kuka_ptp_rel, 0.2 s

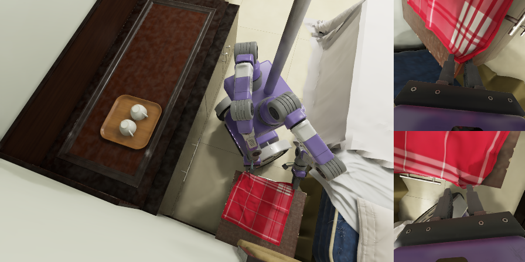R joints -55 100 8 85 66 -18 101, 203 292 23, 13 28 -95, 91 -41 0, 30. L joints 97 75 -13 116 141 79 -97, 18 492 22, 41 59 -69, -35 -60 -72, 22. Torso joints 5. Camera 525 489 1478, -9 -37 -93, -90 42 -8

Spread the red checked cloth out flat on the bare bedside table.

R: PTP_REL {A1 -0.01, A2 -0.16, A3 0.02, A4 0.16, A5 0.04, A6 -0.02, A7 -0.01}
L: PTP_REL {A1 0.05, A2 -0.05, A3 -0.06, A4 0.13, A5 -0.08, A6 0.10, A7 -0.03}
